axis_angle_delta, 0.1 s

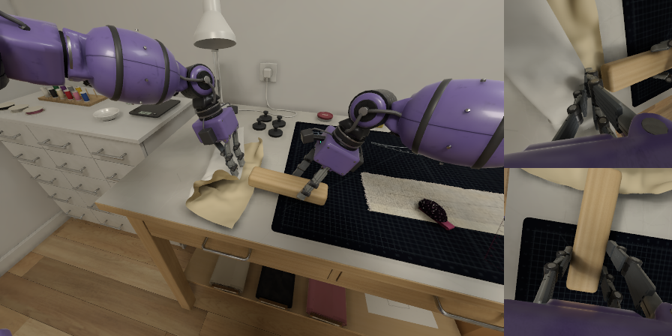R 629 -10 44, 3 37 -93, 100 -7 1, 59. L 641 196 56, 1 -33 -94, -6 -94 33, 4. Camera 196 23 432, 75 21 -63, 26 -96 0

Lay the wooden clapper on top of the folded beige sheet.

right position: -0.1 -0.5 0.0; rotation: 0.89 0.46 -0.07 0.4; gripper: 4.6
left position: -0.1 -0.7 -1.6; rotation: 1.00 -0.05 0.00 7.9; gripper: 0.7
